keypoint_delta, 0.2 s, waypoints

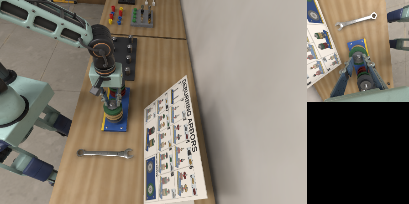R -113 589 391, 1 100 0, -100 1 -2, 33. Base. Camera 758, 7 83 56, 100 -9 0

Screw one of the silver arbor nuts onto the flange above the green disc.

R500501500493499525506499476
